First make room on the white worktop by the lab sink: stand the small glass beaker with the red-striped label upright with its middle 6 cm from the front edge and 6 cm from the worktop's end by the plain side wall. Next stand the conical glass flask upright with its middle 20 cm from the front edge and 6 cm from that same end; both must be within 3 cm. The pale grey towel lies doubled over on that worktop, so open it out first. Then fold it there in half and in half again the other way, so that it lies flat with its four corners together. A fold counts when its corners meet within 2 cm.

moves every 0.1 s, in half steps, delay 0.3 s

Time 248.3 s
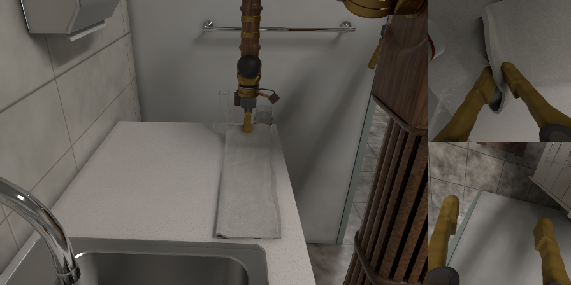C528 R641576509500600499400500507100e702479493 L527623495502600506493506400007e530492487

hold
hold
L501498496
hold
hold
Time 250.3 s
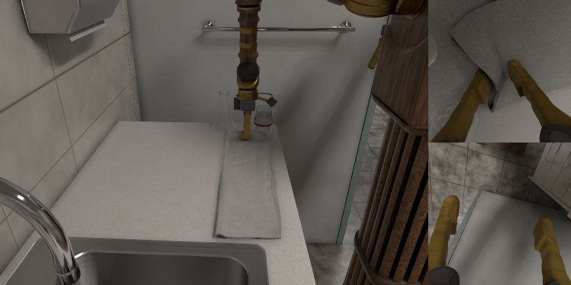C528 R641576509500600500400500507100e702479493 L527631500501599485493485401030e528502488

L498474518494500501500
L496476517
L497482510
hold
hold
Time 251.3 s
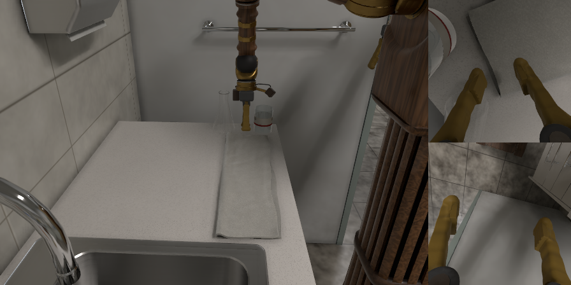C528 R641576509500600499400500507100e702479493 L527626506501598482493482402039e527500487

L498498496
hold
hold
L500496496
hold
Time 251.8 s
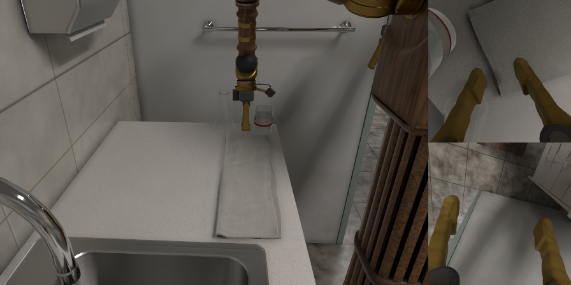C528 R641576509500600499400500507100e702479493 L527626506501598482493482402039e527500487

hold
L500514498
L498532502504502501500
L498540502
L500538502
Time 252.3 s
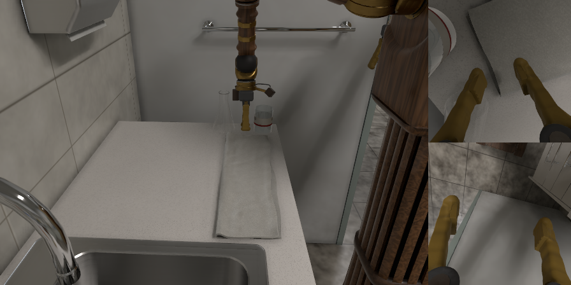C528 R641576509500600499400500507100e702479493 L526626506501598482493482402039e527500487

L500532500504500500500
L500526498
hold
L500506496
hold
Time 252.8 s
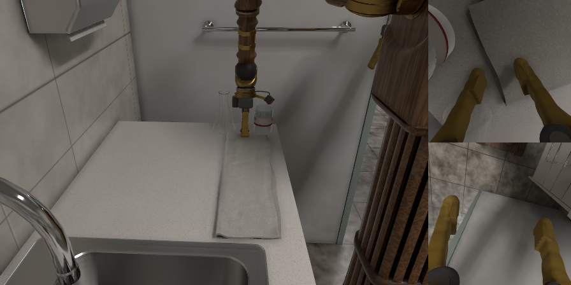C528 R641576509500600499400500507100e702479493 L526633507500599483493483402039e528506488

L501498496500500502497
hold
hold
hold
hold
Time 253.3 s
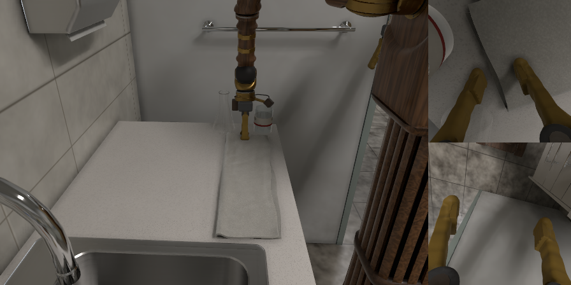C528 R641576509500600500400500507100e702479493 L526635507501599484493484402037e528508488

L500500496
L500502496500500500495
L499502494
L499502490500500500493
L498502486498500500500
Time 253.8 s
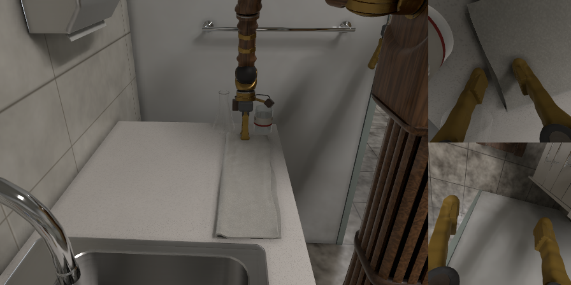C528 R641576509500600499400500507100e702479493 L526635507500599484493484402036e529508489

L498502486498500500495
L498502486496500500500
L499502488496502500500
hold
hold
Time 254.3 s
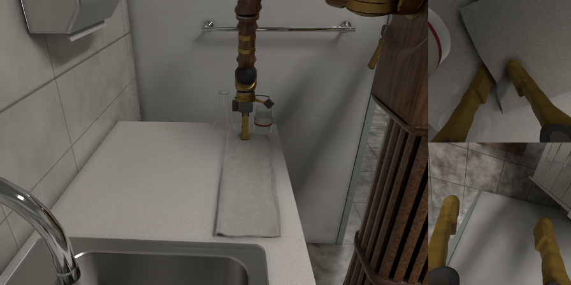C528 R641576509500600499400500507100e702479493 L526636506500599483493483402020e528509489

hold
L500502486498500500491
L500502484500500500490
L500504486504500500493
L499504488506500501495
